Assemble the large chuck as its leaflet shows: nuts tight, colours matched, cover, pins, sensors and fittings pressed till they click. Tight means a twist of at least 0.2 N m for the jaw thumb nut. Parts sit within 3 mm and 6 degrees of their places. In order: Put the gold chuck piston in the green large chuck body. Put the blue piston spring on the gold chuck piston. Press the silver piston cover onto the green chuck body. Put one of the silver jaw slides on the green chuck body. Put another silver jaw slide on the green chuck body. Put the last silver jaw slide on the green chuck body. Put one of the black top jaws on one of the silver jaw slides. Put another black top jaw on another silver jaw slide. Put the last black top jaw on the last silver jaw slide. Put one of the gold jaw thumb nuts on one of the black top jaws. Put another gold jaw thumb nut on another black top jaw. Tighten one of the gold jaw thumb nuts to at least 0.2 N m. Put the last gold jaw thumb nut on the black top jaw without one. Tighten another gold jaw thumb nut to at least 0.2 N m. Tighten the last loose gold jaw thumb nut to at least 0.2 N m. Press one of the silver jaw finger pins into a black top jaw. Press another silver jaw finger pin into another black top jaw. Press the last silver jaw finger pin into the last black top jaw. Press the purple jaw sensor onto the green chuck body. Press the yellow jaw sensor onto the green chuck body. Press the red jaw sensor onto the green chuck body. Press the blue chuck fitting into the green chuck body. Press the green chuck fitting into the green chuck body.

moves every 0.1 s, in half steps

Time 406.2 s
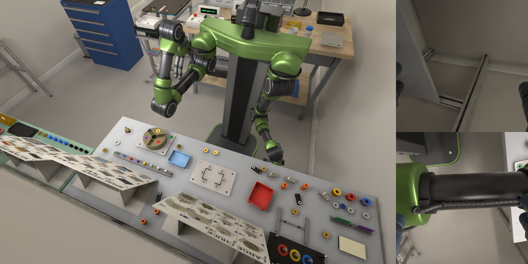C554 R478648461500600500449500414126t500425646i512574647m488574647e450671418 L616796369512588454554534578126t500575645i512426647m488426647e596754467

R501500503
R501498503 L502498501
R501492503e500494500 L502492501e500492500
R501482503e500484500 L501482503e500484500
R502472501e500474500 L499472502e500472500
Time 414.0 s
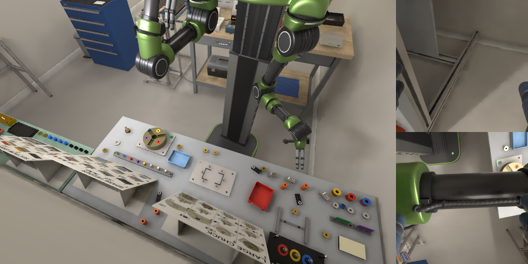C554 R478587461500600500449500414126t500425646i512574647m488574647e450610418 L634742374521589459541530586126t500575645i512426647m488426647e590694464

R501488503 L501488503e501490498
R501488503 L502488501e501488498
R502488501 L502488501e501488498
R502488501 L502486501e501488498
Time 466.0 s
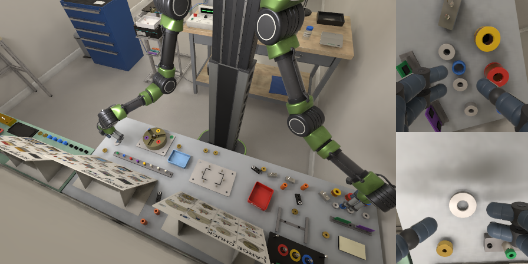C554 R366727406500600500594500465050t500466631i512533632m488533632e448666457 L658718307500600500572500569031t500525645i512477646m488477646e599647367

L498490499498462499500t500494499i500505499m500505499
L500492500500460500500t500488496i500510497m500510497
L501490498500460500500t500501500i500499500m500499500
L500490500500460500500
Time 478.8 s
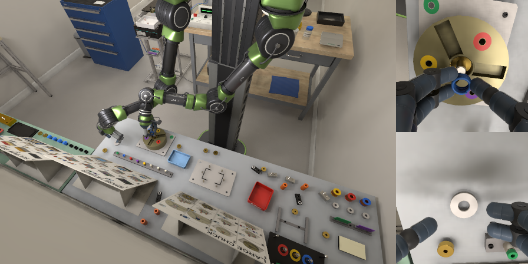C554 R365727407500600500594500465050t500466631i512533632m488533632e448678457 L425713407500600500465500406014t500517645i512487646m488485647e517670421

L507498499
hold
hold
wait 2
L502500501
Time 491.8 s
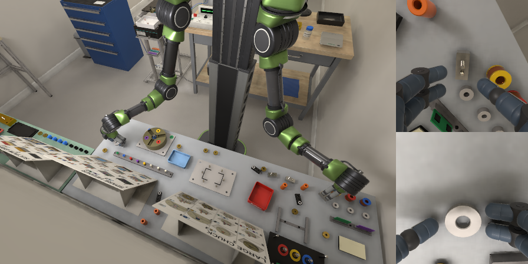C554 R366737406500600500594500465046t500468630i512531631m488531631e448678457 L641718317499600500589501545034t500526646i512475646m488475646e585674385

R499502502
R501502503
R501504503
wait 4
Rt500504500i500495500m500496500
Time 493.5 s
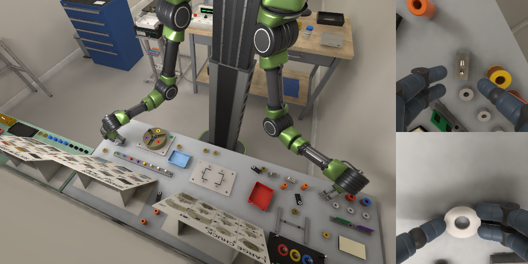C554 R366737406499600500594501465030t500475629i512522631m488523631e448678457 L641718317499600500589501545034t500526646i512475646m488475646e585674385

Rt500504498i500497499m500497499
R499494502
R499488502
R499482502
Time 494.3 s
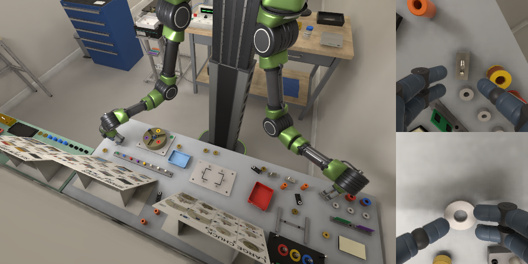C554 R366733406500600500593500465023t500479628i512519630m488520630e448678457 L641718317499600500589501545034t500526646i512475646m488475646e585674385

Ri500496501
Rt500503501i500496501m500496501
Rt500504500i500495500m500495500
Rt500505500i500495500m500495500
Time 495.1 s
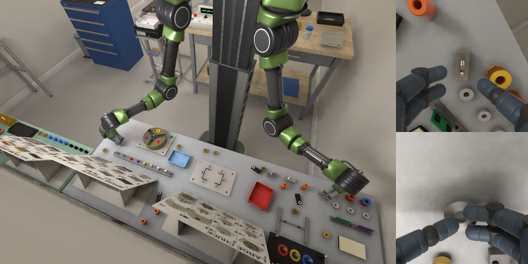C554 R366734406500600500594500465003t500489629i512509631m488509631e448678457 L641718317499600500589501545034t500526646i512475646m488475646e585674385

Rt500500501i500501500m500501500
Rt500489500i500512500m500512500
Rt500481500i500517500m500521500
Rt500483500i500520500m500517500
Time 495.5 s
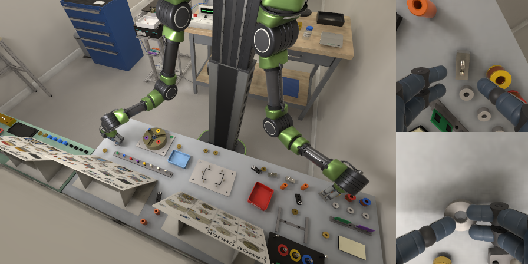C554 R366734406500600500594500465018t500481630i512516631m488517631e448678457 L641718317499600500589501545034t500526646i512475646m488475646e585674385

Rt500486500i500515500m500514500
hold
hold
hold
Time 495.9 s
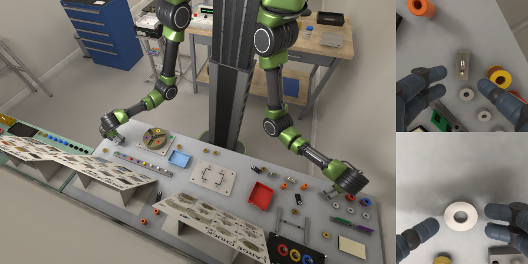C554 R366734406500600500594500465046t500468630i512531631m488531631e448678457 L641718317499600500589501545034t500526646i512475646m488475646e585674385

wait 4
R498504504
R498508504499500497500
R496512505
R496512505497500496500
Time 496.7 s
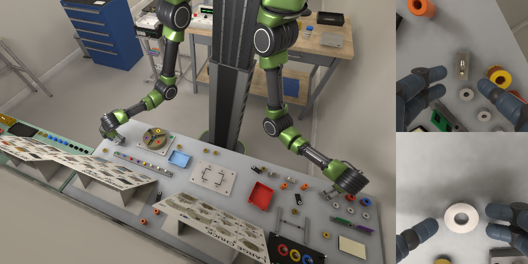C554 R365735406501600500594499465047t500468630i512531631m488531631e447678457 L641718317499600500589501545034t500526646i512475646m488475646e585674385

R498508504499500497500
hold
R499500502
hold
hold
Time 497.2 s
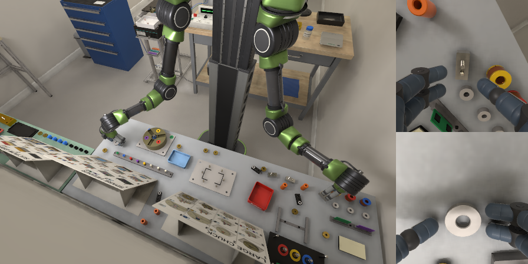C554 R365736407502600500594498465047t500468630i512531631m488531631e447678457 L641718317499600500589501545034t500526646i512475646m488475646e585674385

hold
R501502503
R501506503
R501508503
R499508502
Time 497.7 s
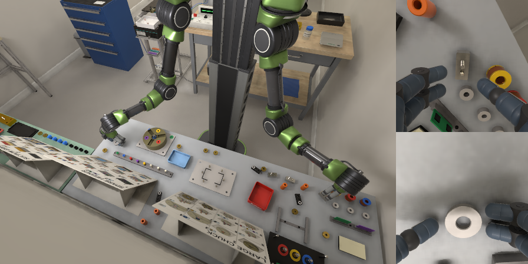C554 R365737407501600499594498465046t500468629i512531631m488531631e447678457 L641718317499600500589501545034t500526646i512475646m488475646e585674385

R501510503
R501508503
hold
Rt500499501
hold
Rt500498501
hold
R501508503
Rt500498502
hold
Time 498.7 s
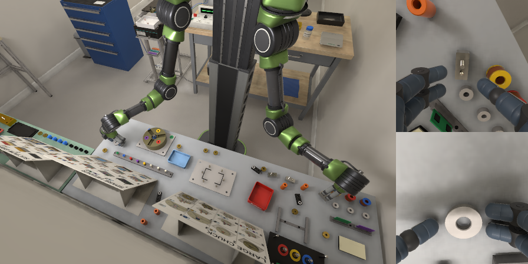C554 R365737407501600500593499465046t500468629i512531631m488531631e447678457 L641719317499600500589501545034t500526646i512475646m488475646e585674385

hold
R499500502
R501502503
R499502502
R496502503
R496504505
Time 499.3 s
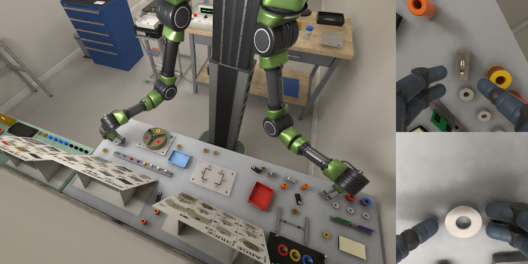C554 R365737407501600500593499465046t500468630i512531631m488531631e447678457 L641719317499600500589501545034t500526646i512475646m488475646e585674385

R495504506
R495504506
R492504507t500497502
R487504509
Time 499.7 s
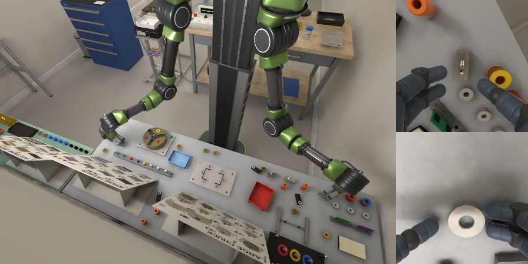C554 R364737407501600499594499465046t500468630i512531631m488531631e446678456 L641719317499600500589501545034t500526646i512475646m488475646e585674385

R481504511
R478506514t500497501
R475506515
R475506515
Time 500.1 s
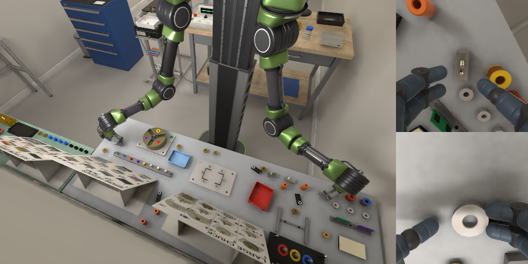C554 R361737408501600500594499465046t500468630i512531631m488531631e444677456 L641719317499600500589501545034t500526646i512475646m488475646e585674385

R473506514
R473506514t500497501
R473506516
R474506517
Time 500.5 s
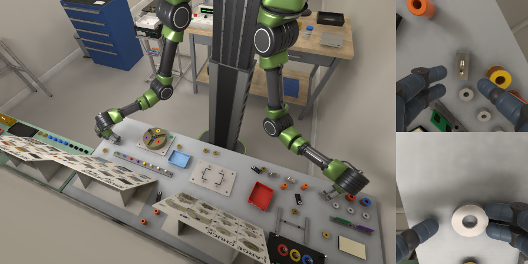C554 R357737410501600500594499465046t500468630i512531631m488531631e442676455 L641719317499600500589501545034t500526646i512475646m488475646e585674385

R474504517t500497501
R473504516
R473504516
R473504516
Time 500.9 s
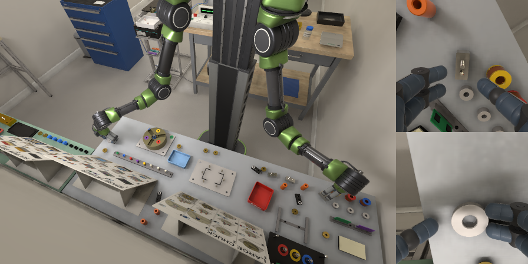C554 R352737412501600499594499465047t500467630i512531631m488531631e439675455 L641719317499600500589501545034t500526646i512475646m488475646e585674385

R474504517
R475504515
R476502513t500500499
R481502511t500502499
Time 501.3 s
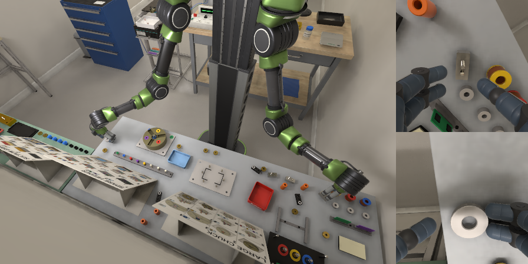C554 R348737414502600499594498465049t500465630i512531631m488532631e436674455 L641718317499600500589501545034t500526646i512475646m488475646e585674385

R488502507
R493500505i500501500
R494500504
R494500504
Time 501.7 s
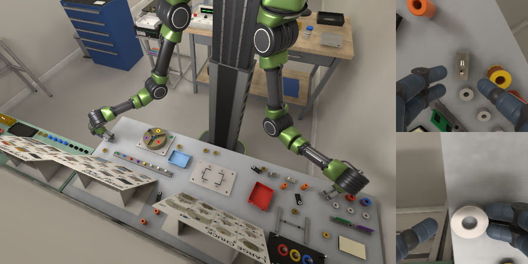C554 R346737415502600499593498465048t500467630i512532631m488532631e435673455 L641718317499600500589501545034t500526646i512475646m488475646e585674385

R494500504
hold
hold
Ri500499500
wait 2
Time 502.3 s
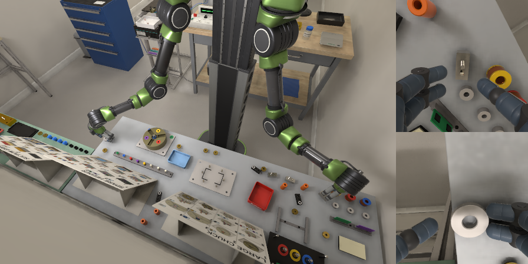C554 R346737415502600499594498465048t500467630i512532631m488532631e434673454 L641718317499600500589501545034t500526646i512475646m488475646e585674385

R503502504499500497500
R505502503496500494500
R505502503497500492500
R506502501497500492500
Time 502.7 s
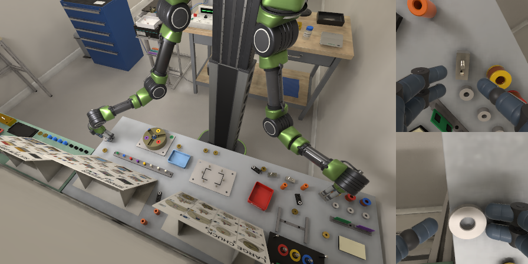C554 R346738415505600498593495465047t500467630i512531630m488531630e434673455 L641718317499600500589501545034t500526646i512475646m488475646e585674385

hold
R504502502497500496500
hold
hold
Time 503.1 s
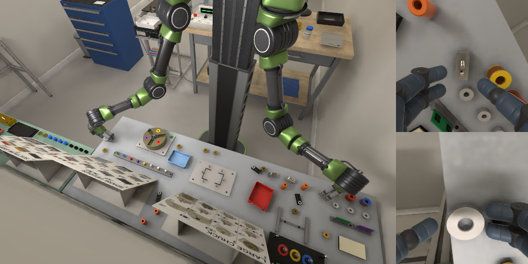C554 R347738415507600497593492465047t500467630i512531630m488531630e433672455 L641718317499600500589501545034t500526646i512475646m488475646e585674385

R501500503i500501500
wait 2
Rt500505500i500495500m500495500
Ri500495500
Rt500505500m500495500
Rt500505500i500495500m500495500
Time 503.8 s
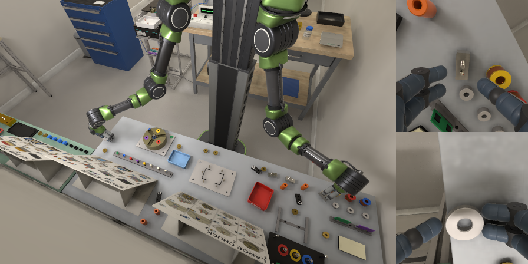C554 R347738415507600497593492465038t500472630i512527630m488527630e433673455 L641718317499600500589501545034t500526646i512475646m488475646e585674385

Rt500505500i500495500m500495500
Rt500505500i500495500m500495500
Rt500500499i500495500m500500501
Rt500501499i500500501
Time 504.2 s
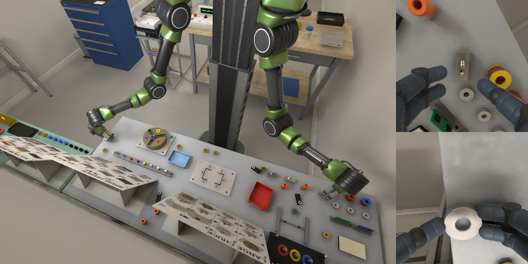C554 R347738415507600497593492465031t500475630i512523630m488524631e433673455 L641718317499600500589501545034t500526646i512475646m488475646e585674385

Rt500504498i500499499m500498499
Rt500507498i500498499m500497499
Rt500507497i500497498m500495498
hold
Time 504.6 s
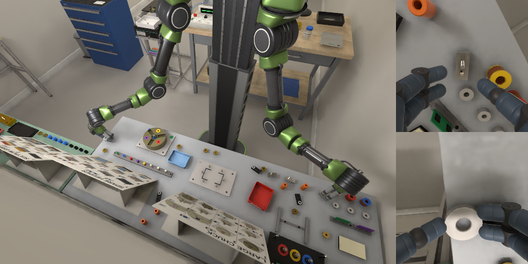C554 R347738415507600497593492465030t500477629i512523630m488524630e433672455 L641718317499600500589501545034t500526646i512475646m488475646e585674385

Ri500496499
Rt500505498
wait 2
R499498502
R499494502
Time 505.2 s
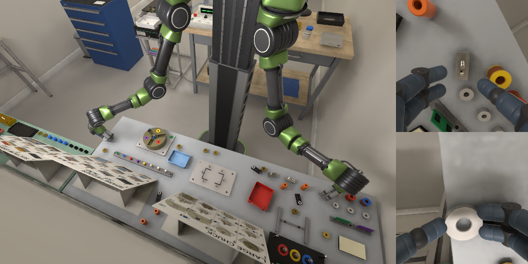C554 R347738415507600497593492465029t500477629i512523630m488524630e433673455 L641718317499600500589501545034t500526646i512475646m488475646e585674385

R501492503
R501490503
R501490503
R502490501
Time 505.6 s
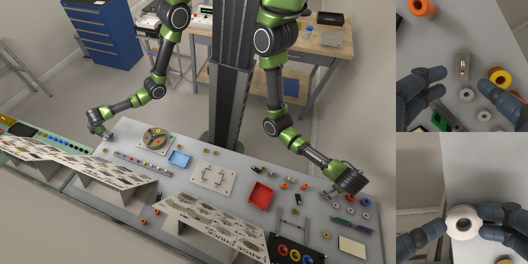C554 R347736415507600497593492465029t500477629i512523630m488524630e434673455 L641718317499600500589501545034t500526646i512475646m488475646e585674385

R505490498
R511492496
R515492496
R517492497
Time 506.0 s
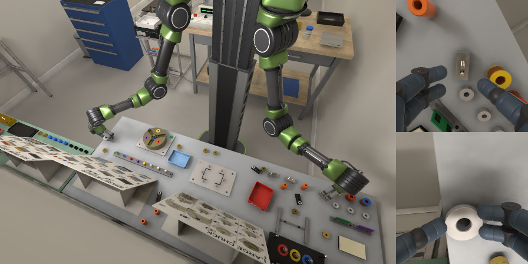C554 R349735414507600497593492465029t500477629i512523630m488524630e435673455 L641718317499600500589501545034t500526646i512475646m488475646e585674385

R512492499
hold
hold
hold
R509488500
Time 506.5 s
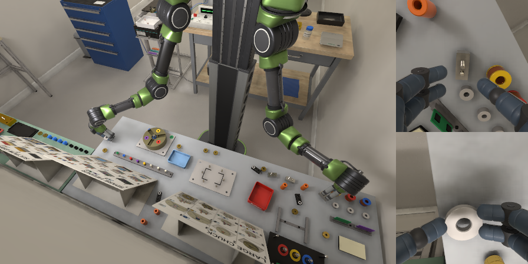C554 R350734414507600497593492465029t500477629i512523630m488524630e436674455 L641718317499600500589501545034t500526646i512475646m488475646e585674385

R517476497
R524468496t500504499i500495498m500494498
R528464498
R528464498
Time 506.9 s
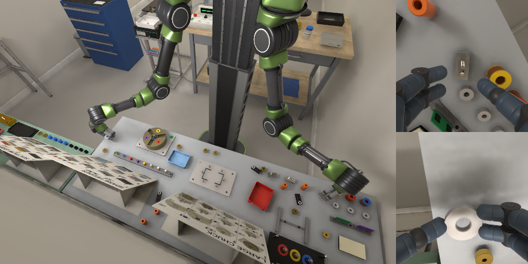C554 R353730413507600497593492465030t500476629i512523630m488523630e438675456 L641718317499600500589501545034t500526646i512475646m488475646e585674385

R528464498
R540468495
R554470493501498498500
R564472491501496498500
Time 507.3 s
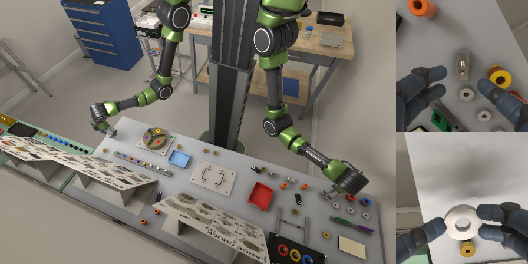C554 R359725412507600497593493465030t500476629i512522630m488523630e442677457 L641718317499600500589501545034t500526646i512475646m488475646e585674385

R568474492
R568474492500494500500
R568476492
R568476492500494500500
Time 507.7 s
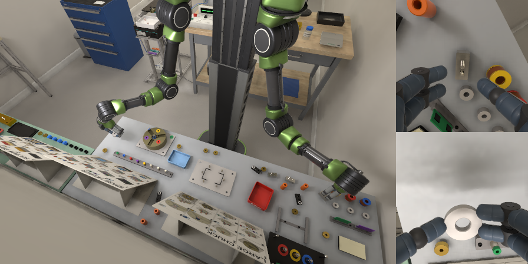C554 R370720411507600497594493468030t500476629i512522630m488523630e450679460 L641718317499600500589501545034t500526646i512475646m488475646e585674385

R568476492
R571484494501494498500
R575492496501494498500
R579498498499494497500
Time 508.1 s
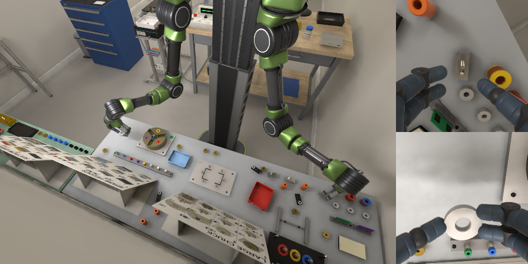C554 R382717409507600498595493470030t500476629i512522630m488523630e456681463 L641718317499600500589501545034t500526646i512475646m488475646e585674385

R579500498498494499500
R579502498498492499500
R579502498500492500500
R579502498501492498500
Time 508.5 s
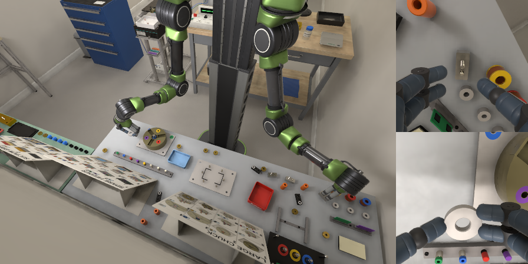C554 R395718408507600498596493474030t500476629i512522630m488523630e463682468 L641718317499600500589501545034t500526646i512475646m488475646e585674385

R580502496501494498500
R580502496499494497500
R578500495498494499500
R579500498498492499500
